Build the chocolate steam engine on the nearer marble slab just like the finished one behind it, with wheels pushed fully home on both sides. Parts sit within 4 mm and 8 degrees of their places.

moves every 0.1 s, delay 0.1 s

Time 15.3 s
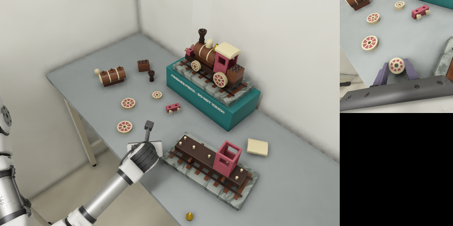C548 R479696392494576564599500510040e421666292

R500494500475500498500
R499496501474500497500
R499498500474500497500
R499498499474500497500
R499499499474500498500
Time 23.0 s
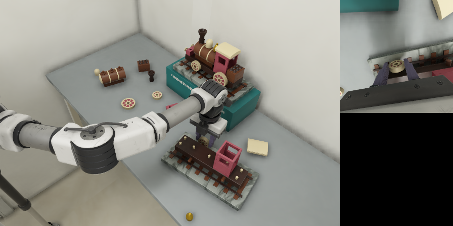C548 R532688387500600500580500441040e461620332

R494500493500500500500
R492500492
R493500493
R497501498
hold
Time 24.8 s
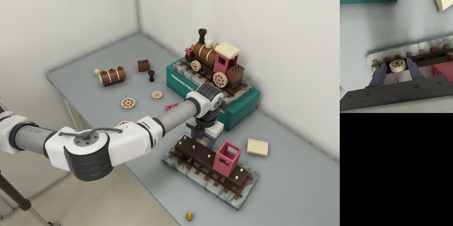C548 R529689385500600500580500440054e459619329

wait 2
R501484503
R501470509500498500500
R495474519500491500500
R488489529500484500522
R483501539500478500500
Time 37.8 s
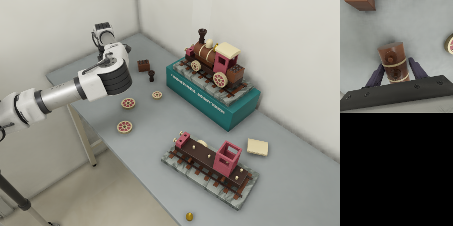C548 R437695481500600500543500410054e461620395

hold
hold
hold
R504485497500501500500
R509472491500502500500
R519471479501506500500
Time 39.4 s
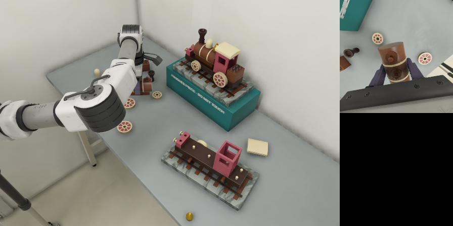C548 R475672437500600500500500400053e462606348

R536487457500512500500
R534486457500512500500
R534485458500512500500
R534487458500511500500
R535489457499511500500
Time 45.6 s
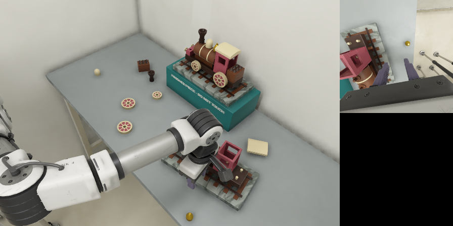C548 R520670338501600500439500421041e437610301

R493535473e490520485
R497529484
R499517493
hold
hold
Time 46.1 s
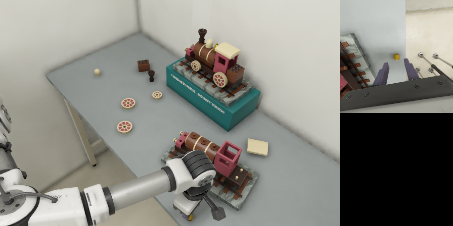C548 R517687325500600500437500422041e433618295

R500500500
hold
hold
hold
R499513500500501500500
R498527500
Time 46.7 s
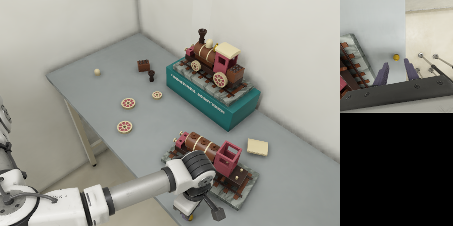C548 R517687325500600500437500422041e433619294

R498532501
R499526501500500499500
R499515500
hold
R500501500
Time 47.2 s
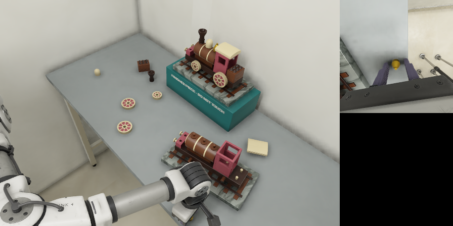C548 R516699326500600500437500423041e433624294

R500500500500500500471
hold
hold
hold
hold
hold
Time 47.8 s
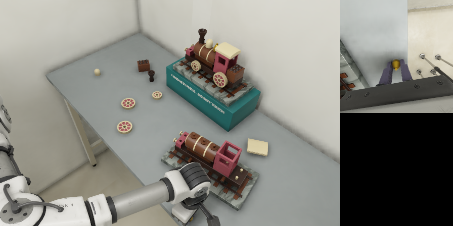C548 R516699326500600500437500423021e433624294

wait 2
R501484503
R503467507
R507457515500499500500
R510456522
R512455525
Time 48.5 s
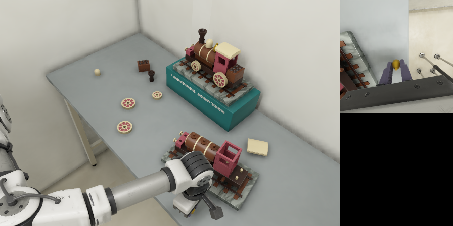C548 R518685330501600500437500422021e435616297

R513455526500499500500
R513454528
R513455530500499500500
R516462535500498500500
R518472541
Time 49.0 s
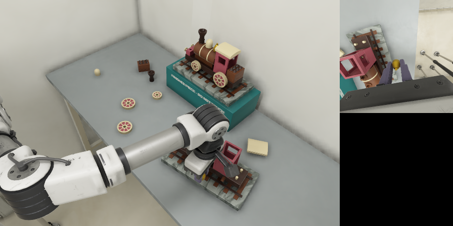C548 R524663343501600500438500421021e441608306

R520484547500499500500
R520495548500499500500
R516509536
R510517520
R505514508
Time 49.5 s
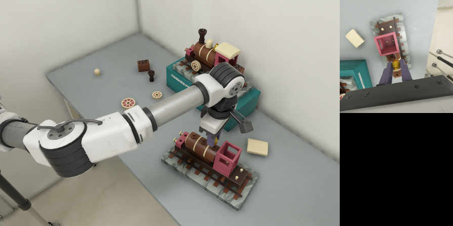C548 R534657366500600500440500420021e454606325

R502507502
R500503499
hold
hold
R500500500
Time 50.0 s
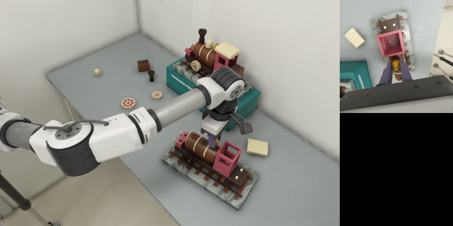C548 R535661368500600500440500420021e455608326

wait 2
R500503499500499500500
R500507498
R500509498
R500509499
R501508500
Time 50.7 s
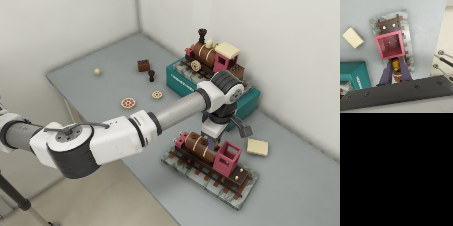C548 R535664367500600500441500420021e455609325

R501509500
hold
R500502500
hold
hold
R500501500500500501514
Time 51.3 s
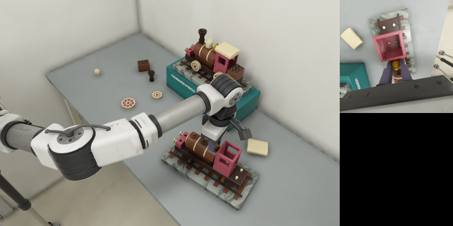C548 R535666367501600500441500420021e455611325

hold
hold
hold
hold
hold
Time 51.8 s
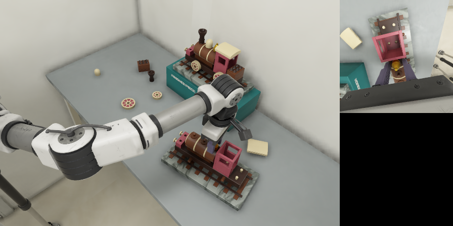C548 R535667367500600500441500420035e456611325

hold
hold
R500482500
R498466502500499499500
R491465515498498496500
R483477530496496494526
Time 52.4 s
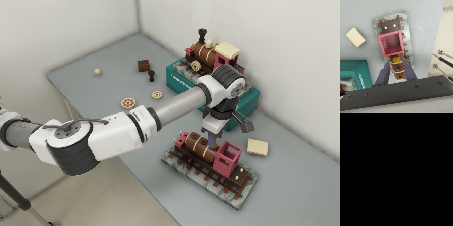C548 R535657368501600500441501419035e455608326

R478489541494494493500e495486503
R476497545494493492500e500498503
R475499549494493490500
R474499550494493490500e505500511
R474500550495493490500e509504515
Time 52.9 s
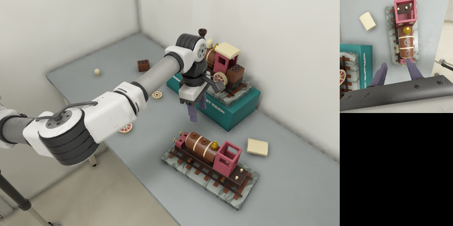C548 R522653391518598490451500413059e453601328

R476504549495493490500
R476509547495493490500e508498523
R475514546495493490500e512510524
R476522544496493490500
R478528543496493489500e512511529
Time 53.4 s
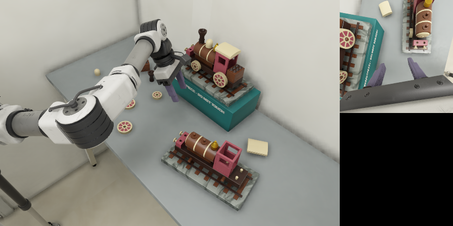C548 R509657417538591485463500407061e458603339

R478530542496493489500
R478529542497493489500
R478528543497493489500
R477527543497493489500
R478526543497493489500
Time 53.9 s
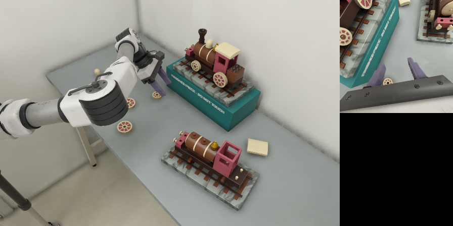C548 R496674442559579485476500403061e464609363

R480526540498493490500
R486527530499495492500
R492527518499497495500
R497517508
hold
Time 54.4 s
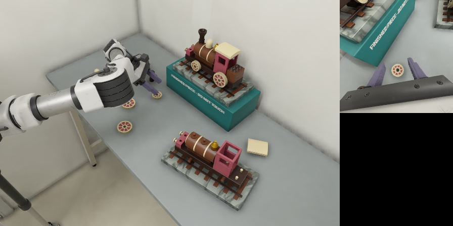C548 R489687456570571488484499401061e465616379

hold
hold
R500500500
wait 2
R500512501500499500500
R500524503
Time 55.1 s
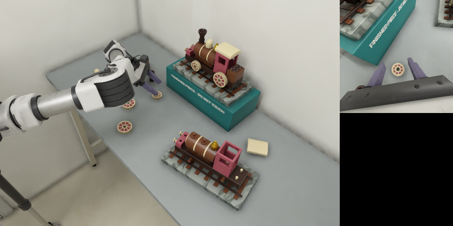C548 R489687456570571488484500401061e465616379

R500528503
R500523501501500500500
R500513500
hold
R500501500
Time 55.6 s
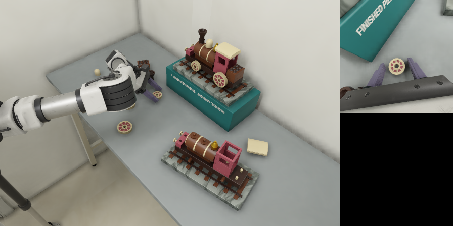C548 R489698457570571489484500401061e465623381

R500501500500500500471
hold
hold
hold
hold
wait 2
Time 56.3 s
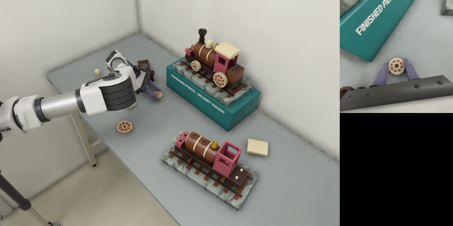C548 R489698457570571489484500401041e465623382

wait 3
R499486498
R497471495500502501500
R493465487501508506500
R489469480503515511500
R488469472505521515500
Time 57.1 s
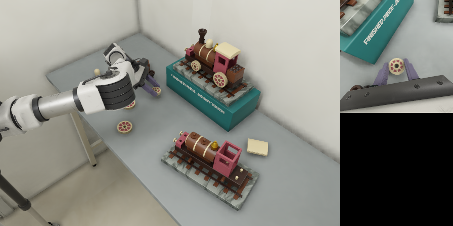C548 R487689454567573486480500402040e465617378

R487468466506523517500
R490472461508524517500e499491462
R495479458509525516500e496484457
R501489454511525516500
R506496452512525515500
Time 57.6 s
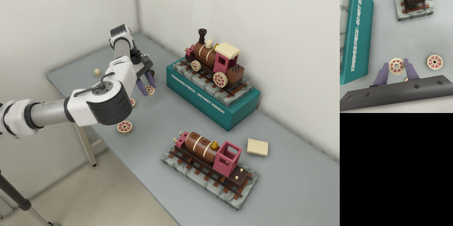C548 R482674436535591476442501419040e465611360

R510500449513525514500
R512500450515525512500
R512500450516525510500
R512501452516524508500
R514501452517524507500
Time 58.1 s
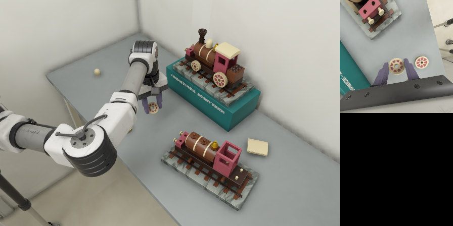C548 R487673409504600494412501453040e458618327

R516501452517524506500
R517501452518524504500
R517501454518524502500
R518500453518524500500
R518499452518524499500
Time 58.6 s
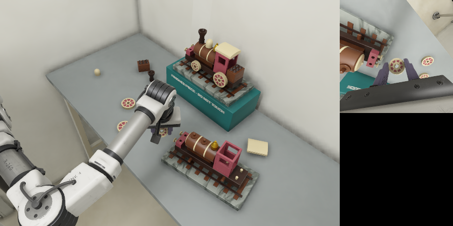C548 R497673381501596530400500501040e435634295

R518505455518524497500
R517514459518524495500
R515525467517523493500e454549483
R512533475516523492500
R512531488513519493500
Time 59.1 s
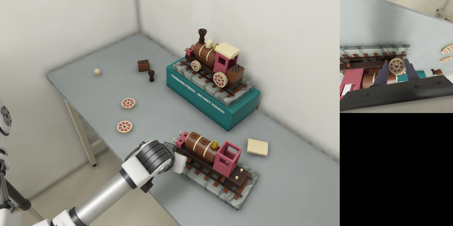C548 R505679361524582552409500541040e416650284

R513522499509514494500e483538506
R516513511505508497500
R517506519
R512501515
R505500507
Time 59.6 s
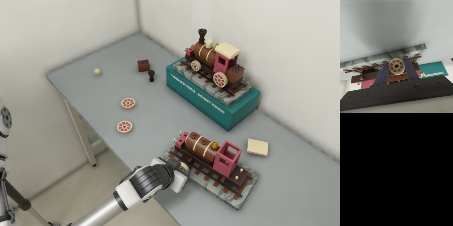C548 R512689362542571557420499560040e410666287

R502500502500500499500
R501501501
hold
hold
hold
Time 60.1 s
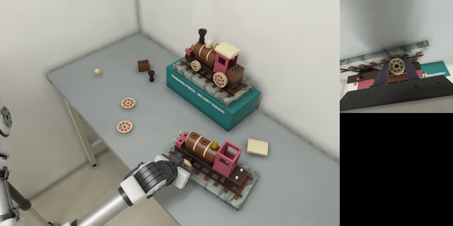C548 R514690364542571557420500560040e412666287

R503501502501500500500
R505501505
R506501507
R507500508500500499500
R507500508
R507502510
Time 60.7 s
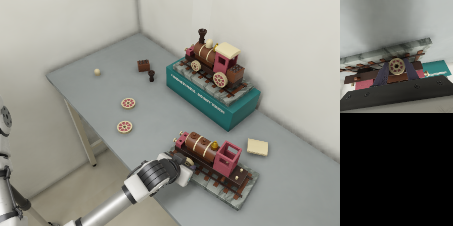C548 R516690366543570557420500560040e414666289

R506502507
R505502506
hold
hold
R504502504501500500514
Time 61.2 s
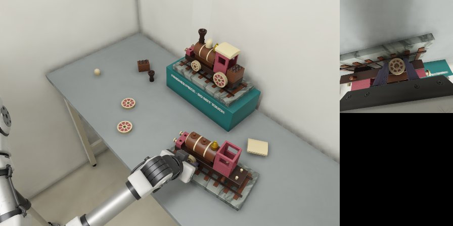C548 R518690369542570557420500560040e417666290

hold
hold
hold
hold
hold
R492492498
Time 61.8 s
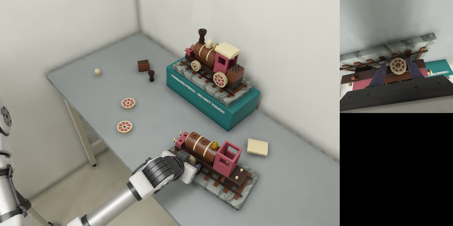C548 R519690368542570557420500560054e418666290

R484481491500498500500
R482473490499492500500
R482470499498484501491
R480469512497477502500
R475469521496472502500
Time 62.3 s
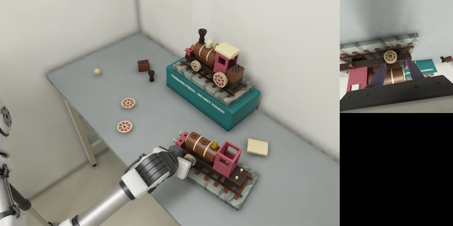C548 R511678367532572562411500546052e415661287

R469476528495469501500
R464486532495468501500
R461494535495468501500e525493514
R459498536495468500500
R458501536495468499500
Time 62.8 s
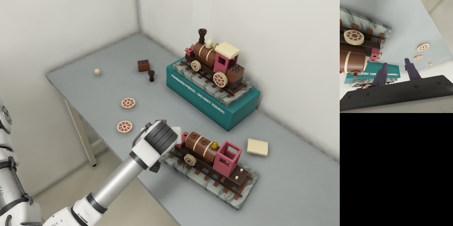C548 R492669383494578562401500490045e428652292

R458502536495468499500
R458501535495468499500
R459500535495468498500
R460500535496467497500e531494533
R461501535496467496500
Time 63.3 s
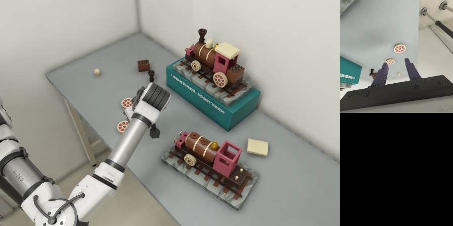C548 R470669402464584541424500435045e443647303

R460501536497467496500
R459501537497468496500
R460502537498468495500
R461504535499467495500e525484552
R462507533499467495500e521480551
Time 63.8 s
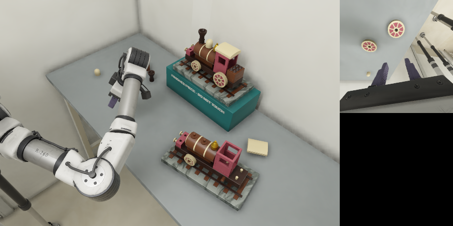C548 R449670422455589511475500403045e459642326

R464510531500468495500
R472513526501473496500
R480513519501479497500
R490508510501489498500
hold
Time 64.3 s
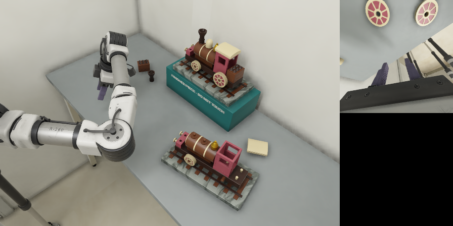C548 R433676435462592490525500403045e467637351

R500500501500500500500
hold
R500500500
hold
hold
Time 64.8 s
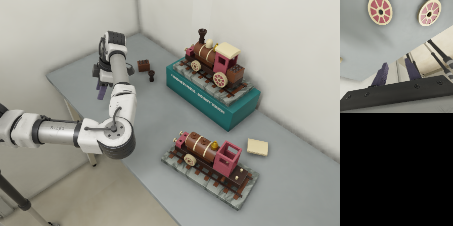C548 R433676436463592490526500403045e467637353

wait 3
B501498500
B504493500
B509486500
B515479500
B520473500
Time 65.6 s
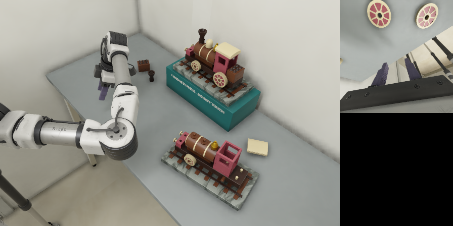C548 R437676434463592490525500403045e473637351

B523468501
B525464501
B527461500
B528460500
B528460500
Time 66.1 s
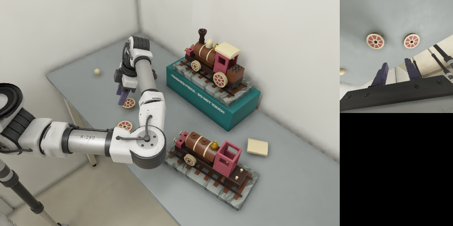C548 R459676427463592490526500403045e495637343

R500500500 B527462501
B525465501
B522469500
B518474500
B514481500
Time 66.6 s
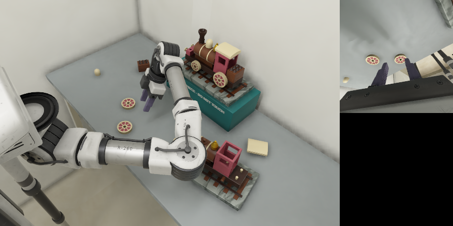C548 R481676419462592490526500403045e516637336

B509488500
B504495500
hold
hold
R491501509500491499500
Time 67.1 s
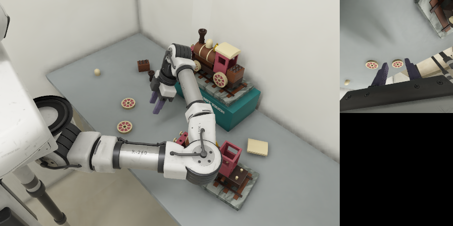C548 R486676418462592490526500403045e520637335

R483502518501482497500
R475503527502474496500
R470504531503470496500e498479555
R469505533503467496500e494469556
R470504533504466496500e489472556
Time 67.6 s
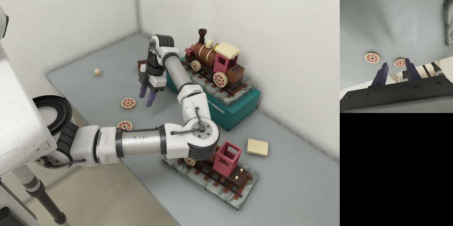C548 R476677428472594480558500418045e520633354

R469503535505466496500
R468502537506466497500
R467503538506466498500
R467503540506466499500
R466503541506466499500
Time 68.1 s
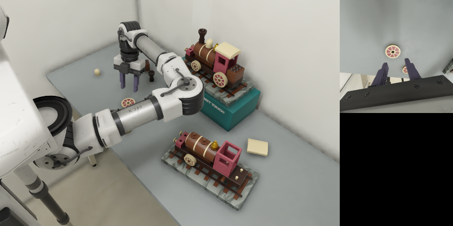C548 R459679447493597477595500469045e512625384

R465503542506466500500
R465504542506466500500
R465505541506465501500
R464505540506465502500
R463504540506466503500
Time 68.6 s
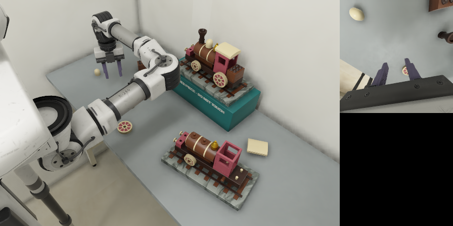C548 R438681472505599488592500539045e492626412

R462504539505466504500
R463505538505466504500
R467505536504468505500
R474505531503473504500
R483509521503482503500
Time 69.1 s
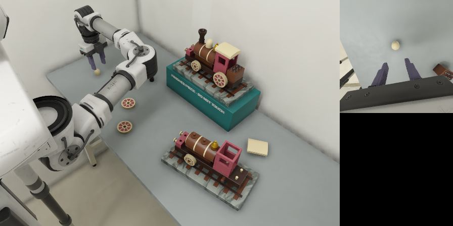C548 R420683490503600497557501582045e478628423

R491513510502490502500
R497509503
R500503501
hold
hold
